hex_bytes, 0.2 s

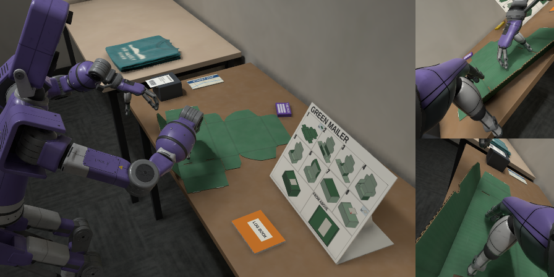R -145 1011 1406, -5 100 -1, -8 0 100, 96, tips 15 -13 123, 21 106 124, 4 105 126, -13 107 122. L -322 917 1541, 17 98 -4, -99 17 -2, 96, tips 15 12 123, 21 -106 124, 4 -106 125, -12 -107 122. Base. Camera 1818, -4 57 82, 100 7 0

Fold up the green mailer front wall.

8098458067FD7CA99F0008008008008008008008008008008008008007387C672474E7B8649000800800800800800800800800800800800800800800800
